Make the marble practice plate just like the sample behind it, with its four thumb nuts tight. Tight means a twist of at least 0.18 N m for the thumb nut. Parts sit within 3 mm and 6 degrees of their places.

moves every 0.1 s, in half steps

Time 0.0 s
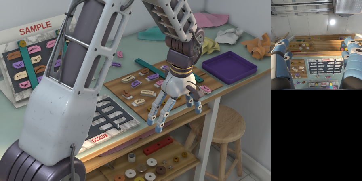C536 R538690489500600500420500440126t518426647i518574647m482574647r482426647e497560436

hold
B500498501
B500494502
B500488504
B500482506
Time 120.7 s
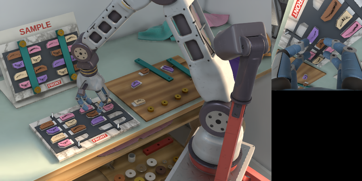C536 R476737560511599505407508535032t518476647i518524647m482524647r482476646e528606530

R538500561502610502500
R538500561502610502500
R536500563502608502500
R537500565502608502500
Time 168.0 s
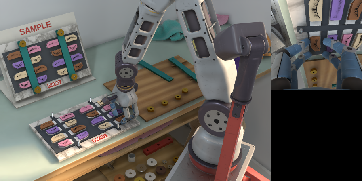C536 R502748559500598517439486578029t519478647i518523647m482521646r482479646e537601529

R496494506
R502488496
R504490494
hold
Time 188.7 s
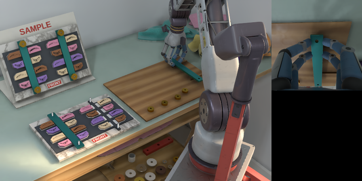C536 R556748657500600500579500561021t518482645i518520646m482520645r482482646e565625585

R514514499
R500518502
R500514502500500500500t500519492i500471487m500472487r500528487
Rt500507498i500490497m500490497r500510497
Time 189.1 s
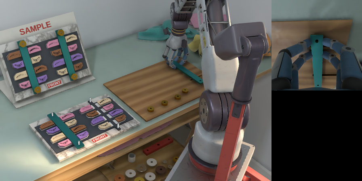C536 R556751657500600500579500561022t518482645i518520646m482520646r482482646e566627586

Rt500499500i500500501m500500501r500500501
Ri500501500m500501500r500499500
Rt500500499
Rt500500499i500500499m500500499r500500499
Rt500498500i500502500m500502500r500498500
Rt500497500i500503500m500503500r500497500
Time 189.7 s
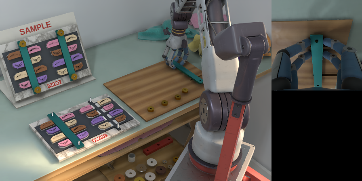C536 R556751657500600500579500561028t518479645i518523646m482523646r482479646e566627587

Rm500503500
Rt500498500r500497500
Rt500498501i500501500r500497500
R500492500t500498501i500501500m500501501
R502484498
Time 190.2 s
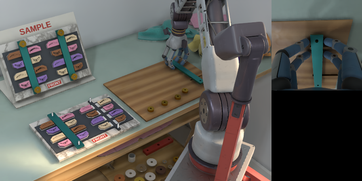C536 R556751657500600500579500561034t518475646i518525646m482525646r482475646e566627586

R515482481t500499500
R529488463
R538496452
R534500459
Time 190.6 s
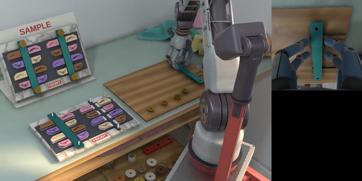C536 R561748651500600500579500561035t518474646i518525646m482526647r482474646e569622582

R523502475
hold
hold
R500500500
hold
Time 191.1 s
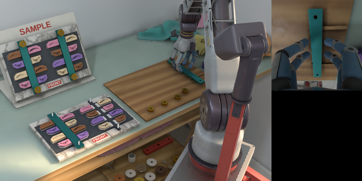C536 R564749648500600500579500561035t518474646i518525646m482526647r482474646e570620581

R500504498
R500508498
R500510498t500503500i500497500m500496500r500503500
R500510498t500504500i500496500m500495500r500505500
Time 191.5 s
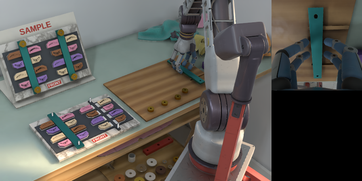C536 R564750648500600500579500561032t518476646i518524646m482524647r482476646e570621581

Rt500504500i500496500m500495500
R500504500t500504500i500496500m500495500r500504500
Rt500504500i500496500r500504500
Rt500507498i500489497m500488496r500511497
Rt500518492i500474488m500472487r500527488
R500498500t500526487i500464480m500462478r500537479
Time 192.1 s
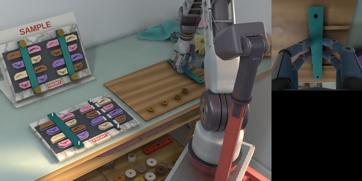C536 R564751648500600500579500561023t518481646i518519646m482519646r482481646e570621582

R498482498t500524488i500466482m500465480r500535481
R496462494m500465481
R483444485t500524488i500465481m500464480r500536480
R469436469t500525487i500464480m500463479r500537479
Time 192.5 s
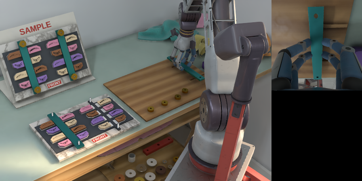C536 R563745646500600500579500561021t518482645i518519645m482519646r482481646e570617578

R442444442
R421458419i500463479m500462478
R410472409t500526487m500461478r500538478
R412478409i500462479
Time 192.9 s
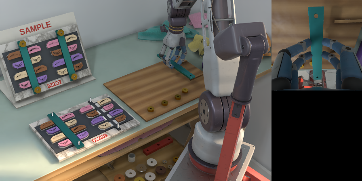C536 R548735632500600500579500561021t518482645i518519645m482519646r482481646e564608565

R411486411
R407492412
R407498418
R409502421
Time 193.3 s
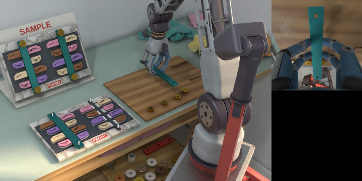C536 R530734615501600500579500561021t518482645i518519645m482519646r482481646e556604554

R407502420
R407502412
R408502409
R411504411
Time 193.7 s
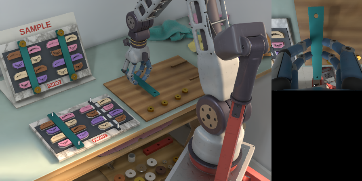C536 R511734598501600500579499561021t518482645i518519645m482519646r482481646e549602546

R408506409
R408510405
R408516407
R413522415
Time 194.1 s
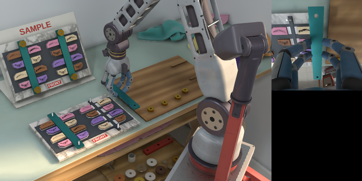C536 R492736579501600500579499561021t518482645i518519645m482519646r482481646e540603539

R429528433
R448528452
R473518475
R490506490
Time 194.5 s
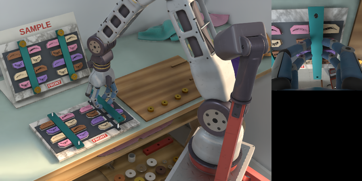C536 R481742569501600500579500561021t518482645i518519645m482519646r482481646e531606536

hold
hold
hold
R498506500
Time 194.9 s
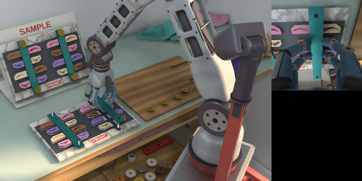C536 R481741568500600500579500561021t518482645i518519645m482519646r482481646e531606536

R498514498
R498516498
R500512500
R500508500
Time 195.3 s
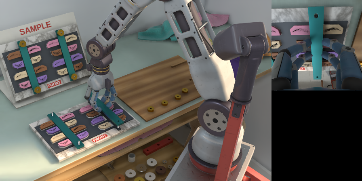C536 R480744568500600500579500561021t518482645i518519645m482519646r482481646e529607537

R500508498
R500506498
R500506500
R500504500
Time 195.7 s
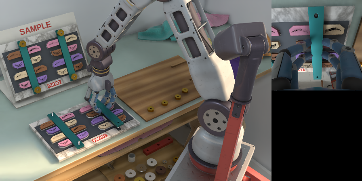C536 R480746568500600500579500561021t518482645i518519645m482519646r482481645e529607538

hold
hold
R500504500
R500510500
R500512500
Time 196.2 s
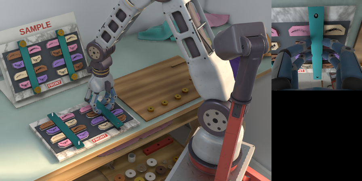C536 R480747568500600500579500561021t518482645i518519645m482519646r482481645e528608538

R500512500t500519491i500470485m500470485r500530485
R500508500t500507498i500489497m500489497r500511497
R500506500t500499500i500500501m500500501r500500501
R500502500i500501500m500501500r500499500
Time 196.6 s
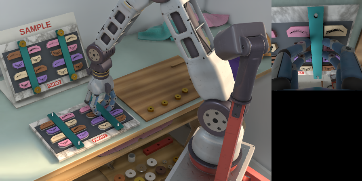C536 R480749568500600500579500561023t518481646i518520646m482520646r482481646e527609539

R500500500
R500492500t500500499i500501499m500500499r500500499
R500484500t500498499i500502499m500502499r500498499
R500474500i500502499
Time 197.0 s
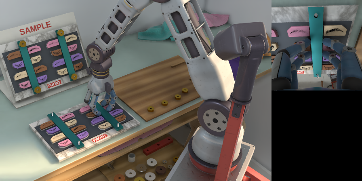C536 R480747568500600500579500561027t518479645i518522645m482521646r482479646e527608539

R498470500t500498501i500502501m500503500r500497500
R498478500t500498501i500502501
Rt500498501i500502501m500502501r500498501
Rt500498501
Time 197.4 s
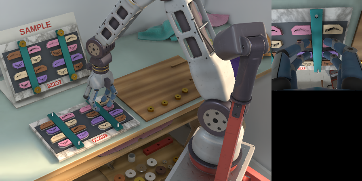C536 R480743568500600500579500561033t518475646i518525646m482525647r482475646e530606537

hold
Rm500501500r500499500
R502496500
R502488502
R506478504500488500500t500499500i500501500
R516474507500468500500
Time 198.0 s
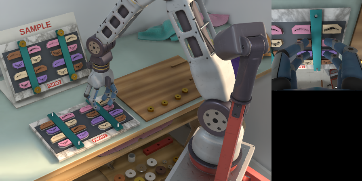C536 R481741568500600500578500563034t518474647i518525646m482526647r482474646e531605536

R534472509500440498500
R552476512498414498500
R565482514498398498500
R571490515498394496500
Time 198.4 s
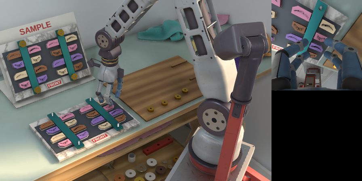C536 R490736571501600499534500594036t518474647i518526646m482526647r482474646e539602535

R569494517500392496500
R565496518500390496500
R565498518502390498500
R565502518502392498500
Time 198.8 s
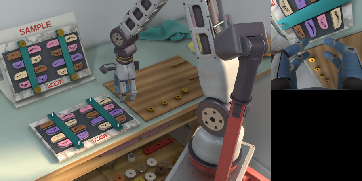C536 R504735574503600501460500592036t518474647i518526646m482526647r482474646e546599534

R567508517502392498500
R567514519502390496500
R567518519504390498500
R565524518504390498500
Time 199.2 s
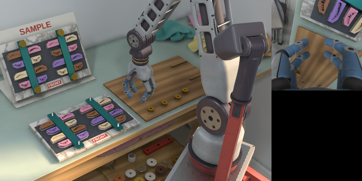C536 R517738578502600505408500539036t518474647i518526646m482526647r482474646e552597535

R557526514504402498500
R542522510502422498500
R528512507502450500500
hold
